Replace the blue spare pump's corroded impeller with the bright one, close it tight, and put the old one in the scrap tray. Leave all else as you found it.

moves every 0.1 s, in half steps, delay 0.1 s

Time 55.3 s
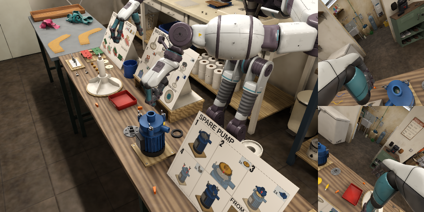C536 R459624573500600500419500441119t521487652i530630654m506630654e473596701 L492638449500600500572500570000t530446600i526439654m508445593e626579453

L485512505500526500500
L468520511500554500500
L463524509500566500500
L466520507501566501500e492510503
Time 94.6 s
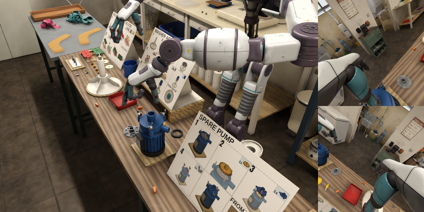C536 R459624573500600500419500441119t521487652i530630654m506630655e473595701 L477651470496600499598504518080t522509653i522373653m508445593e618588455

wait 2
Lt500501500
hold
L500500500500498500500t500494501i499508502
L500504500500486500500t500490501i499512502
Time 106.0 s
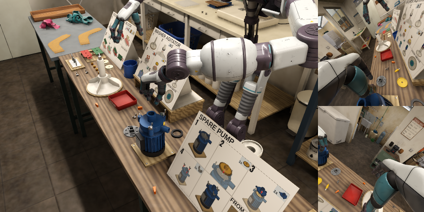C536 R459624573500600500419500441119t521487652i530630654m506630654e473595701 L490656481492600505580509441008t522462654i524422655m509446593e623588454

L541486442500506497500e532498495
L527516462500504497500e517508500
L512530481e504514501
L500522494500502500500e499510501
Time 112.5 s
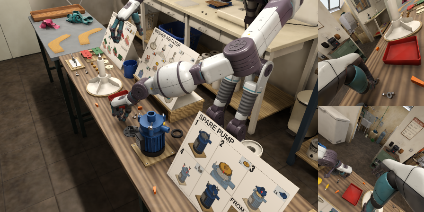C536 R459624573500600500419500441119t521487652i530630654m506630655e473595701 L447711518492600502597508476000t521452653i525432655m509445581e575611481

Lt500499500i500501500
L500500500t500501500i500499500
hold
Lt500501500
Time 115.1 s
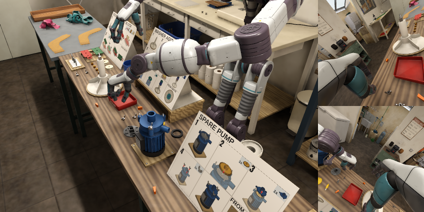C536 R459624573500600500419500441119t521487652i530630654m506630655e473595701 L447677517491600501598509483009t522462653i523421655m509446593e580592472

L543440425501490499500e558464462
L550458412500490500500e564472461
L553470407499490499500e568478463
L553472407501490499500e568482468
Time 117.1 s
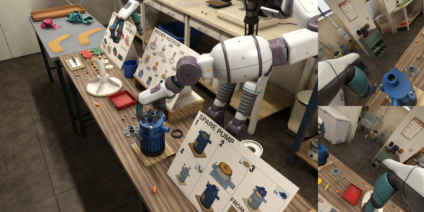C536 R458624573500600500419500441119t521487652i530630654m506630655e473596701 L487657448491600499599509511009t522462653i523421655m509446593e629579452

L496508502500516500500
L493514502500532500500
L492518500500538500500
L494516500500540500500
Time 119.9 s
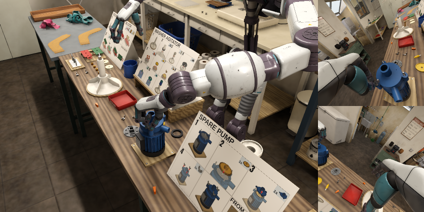C536 R459624572500600500419500441119t521487652i530630654m506630654e473595701 L485664448492600503594509467000t521455653i525436654m509446587e622592455

L501462501m500500496
L501486501t501492497i501505498m500500496
Li501507498m500500496
Lm500499497
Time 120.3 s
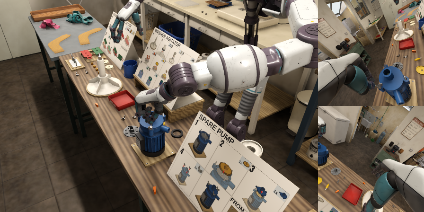C536 R459624573500600500419500441119t521487652i530630654m506630655e473595701 L485658448492600503594509467000t520451652i525437654m509446582e623589454

L500500500m500499498
L501496501t502491497m500498498
L503478500498508493500
L504464498495514487500
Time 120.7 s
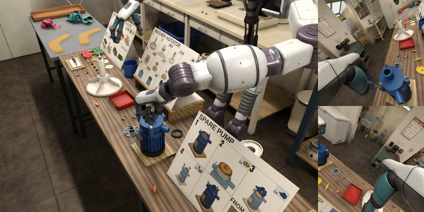C536 R459624573500600500419500441119t521487652i530630654m506630654e473595701 L486658448492600503594508467000t520452652i525438654m509444579e623589454

L503462497495514487500
L504476498495510490500e483476500
L503488500
hold
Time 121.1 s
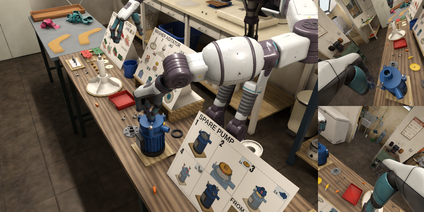C536 R458624573500600500419500441119t521487652i530630654m506630655e473595701 L486651448500600500591500458000t520452652i525438654m509444579e619584454

L501498499
hold
hold
hold
hold
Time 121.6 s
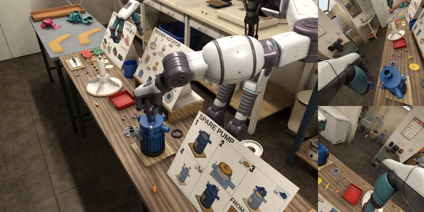C536 R459624573500600500419500441119t521487652i530630654m506630654e473596701 L487651448500600500591500458000t520452652i525438654m509444579e619584454

L497500500
hold
L500500500
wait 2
Lt505491498i501500500m500501501
Lt531478493i498473504m499504520
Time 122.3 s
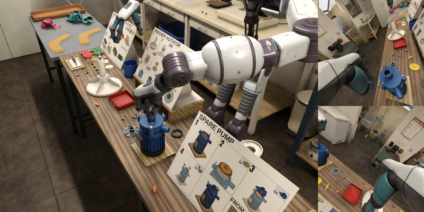C536 R459624573500600500419500441119t521487652i530630654m506630654e473596701 L486651448500600500591500458000t520452652i525438654m509444579e618584454

Lt553463480i498428496m497479562
Lt555450463i505402473m497415571
Lt528447453i511420465m497364522
Lt503455456i510460474m500390484
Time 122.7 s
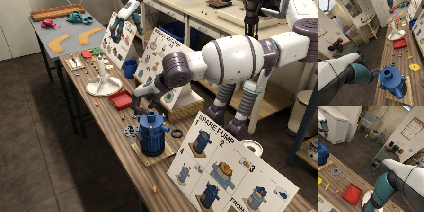C536 R459624573500600500419500441119t521487652i530630654m506630654e473596701 L487651448500600500591500458003t573418634i524368651m506422644e618584454

L500500500t490471472i508488490
Lt492489490i502502503m501491492
Lt497508506i494529522m500524516
Lt494527517i489568533m500589523
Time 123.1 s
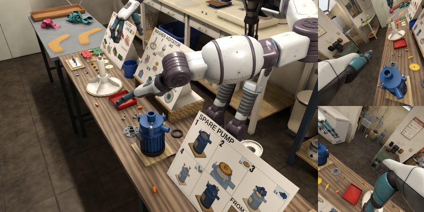C536 R459624573500600500419500441119t521487652i530630654m506630654e473596701 L486651448500600500591500458032t576373591i536328626m506313629e618584454

Lt482544516i492594523m502622481
Lt466553504i497576507m503597446
Lt464546494i500542497m504542446
Lt477528493
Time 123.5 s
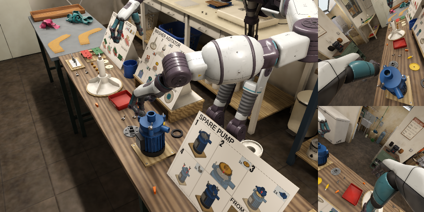C536 R459624573500600500419500441119t521487652i530630654m506630654e473596701 L487651448500600500591500458000t556415608i525421658m507438620e618584454

Lt488512496i500505499m500501492
Lt495503496
L506512500500504500500t497502498
L517536500500510500500i501503499
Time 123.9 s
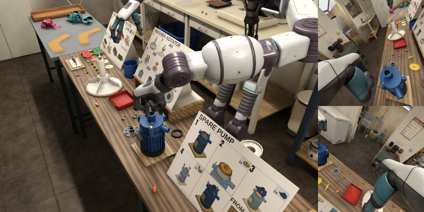C536 R459624573500600500419500441119t521487652i530630654m506630654e473596701 L486651448500600500591500458000t532444602i525434655m509446594e618584454

L524556498500514500500t499501499i501504499
L520562497500514500500i501504499
L510552498500510500500i500503499e496522504
L503542500e493514504
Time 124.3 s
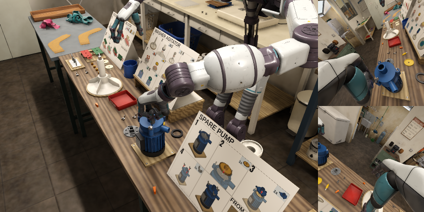C536 R459624573500600500419500441119t521487652i530630654m506630654e473596701 L491662447500600500587500450000t530445600i526439654m508446593e619590455

L500526503
L501514501i500501500
L500502500i500499500
Li500501500
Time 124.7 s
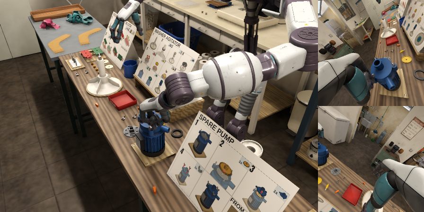C536 R459624573500600500419500441119t521487652i530630654m506630654e473595701 L491667448500600500586500449000t530445600i526440654m508446593e619592455

Li500501500
hold
L500500503
L500500517
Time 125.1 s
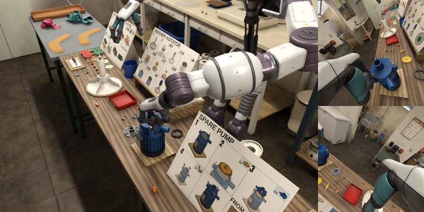C536 R459624573500600500419500441119t521487652i530630654m506630655e473595701 L491667447500600500586500449000t530446600i526440654m508446593e619592455

L499500533
L487500534i500499500
L471500528
L459502511
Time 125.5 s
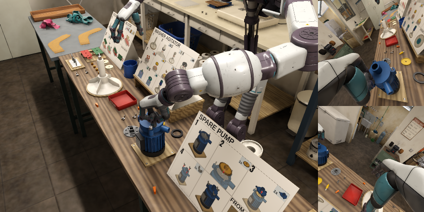C536 R459623573500600500419500441119t521487652i530630654m506630655e473595701 L490666453500600500586500449000t530446600i526442653m508446593e619592455

L459502491e456500511
L470502474i499497501
L488500461i499496501
L509500462
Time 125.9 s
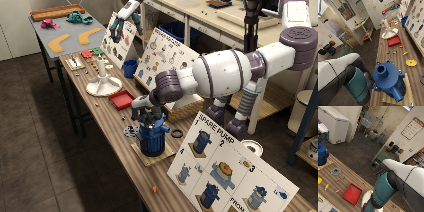C536 R458624573500600500419500441119t521487652i530630654m506630655e473595701 L483667451500600500586500449000t530446600i526440654m508446593e611592457

L526500467
L538500483
L541500503
L532500525e538490489
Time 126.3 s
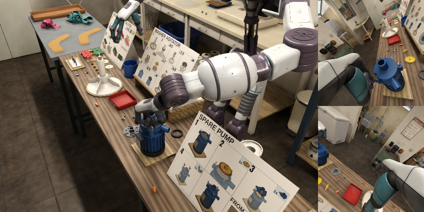C536 R458624573500600500419500441119t521487652i530630654m506630654e473595701 L488667446500600500586500449000t530446600i526439654m508446593e614593457

L517500538e524490492
L495500540e501494499
L478500532i500499500e483498503
L464500515
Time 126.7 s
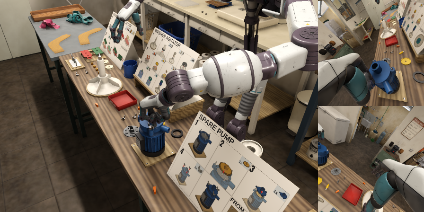C536 R459623573500600500419500441119t521487652i530630654m506630654e473596701 L490667453500600499586500449000t530446600i526440654m508446593e619591455

L462502497
L470500480
L481498468
L500498465
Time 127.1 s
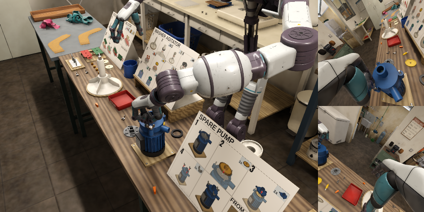C536 R458624573500600500419500441119t521487652i530630654m506630654e473595701 L483667451500600500586500449000t530446600i526440654m508446593e612592457

L519500468
L533500479
L538500495e538492489
L533500515e538488489
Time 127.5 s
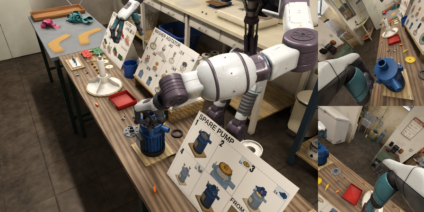C536 R459624573500600500419500441119t521487652i530630654m506630654e473595701 L487666446500600500586500449000t530446600i526440654m508446593e614593457

L523500530
L504502540
L485498536
L470498523
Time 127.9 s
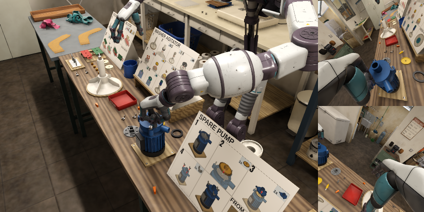C536 R459623573500600500419500441119t521487652i530630654m506630655e473595701 L490666453500600499586500449000t530446600i526441653m508446593e619591455

L463502507
L466502487
L472500474
L491498463e482498505
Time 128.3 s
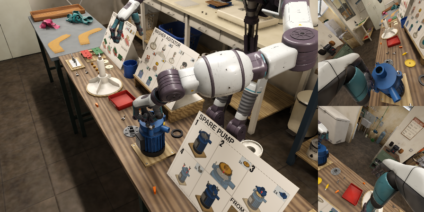C536 R458624573500600500419500441119t521487652i530630654m506630654e473595701 L483667452500600500586500449000t530446600i526441653m508446593e613593457

L506500464e496496502
L511500477
L505498491
hold
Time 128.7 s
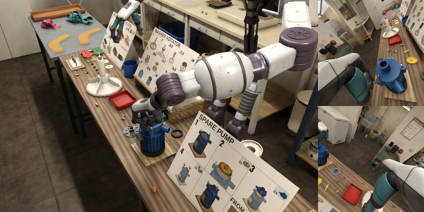C536 R459623573500600500419500441119t521487652i530630654m506630654e473595701 L484666446500600500586500449000t530446600i526441653m508446593e611592457

hold
hold
L500472500
L503448500500498500500
